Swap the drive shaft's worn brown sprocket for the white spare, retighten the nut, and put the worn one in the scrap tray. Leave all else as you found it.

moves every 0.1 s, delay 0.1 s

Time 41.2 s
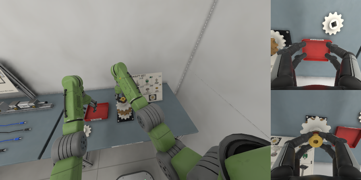C542 R478629364500600500407500463014t520485645i518515645m482516645r482484645e517586300 L417638347501600500401501483054t519535646i518465647m482465647r482535646e437602277

R501498499500443500500i501471485m501470484r501530484e499498503
R501498499500444500500e499499503
R501498499500444500500e499499503
R501498499499443500500e499499503
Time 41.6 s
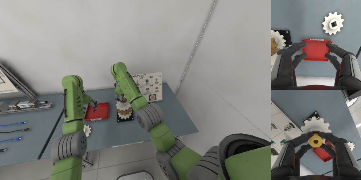C542 R478629364500600499463499407014t520485645i518515645m482516645r482484645e517586300 L417638347501600500401501483054t519535646i518465647m482465647r482535646e437602277

R501498499499443500500e499498503
R501498499500443501500e499499502
R501498498500443501500e499499501
R501498498500443500500e499499501
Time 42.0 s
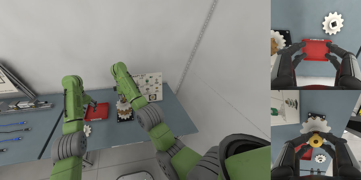C542 R479629364500600499542499409014t520485645i518515645m482516645r482484645e517586300 L417638347501600500401501483054t519535646i518465647m482465647r482535646e437602277

R500498498500443500500t498519490i501471484m501469483r501530484e499499502
R501498498500444501500i501471484m501469483r501530484e499499502
R501498498500444501500i501470484m501469483r501530484e499500502
R501498498500444500500t498520490i501470484m501469483r501531483e499499502
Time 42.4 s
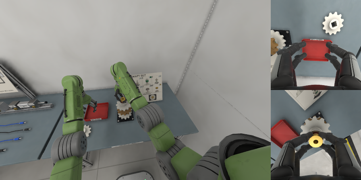C543 R478629364501600499595499468014t520485645i518515645m482516645r482484645e517586300 L417638347501600500401501483054t519535646i518465647m482465647r482535646e437602277

R501498498500443500500i501470484m501468482r501532483e499499502
R501498499500447500500t498521490i501469484m501468482r501532483
R501497498500466500500i501469484m501468482r501532483e499499502 Le499499502
R501495498500486501500i502470484m501468483r501532483
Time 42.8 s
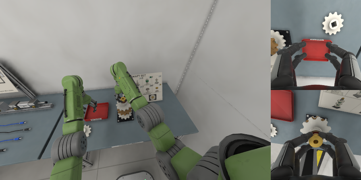C542 R478629364501600500591499542014t519485645i518515645m482516645r482484645e517585300 L417638347501600500401501483054t519535646i518465647m482465647r482535646e438602277

Ri502470484m502468483r502531483
Rt498520490i502470484m502469483r502531483
Ri502470484m502469483r502531483
R501498499i502471484m502469483r502531483
R502497499i502470484m502468482r502531483
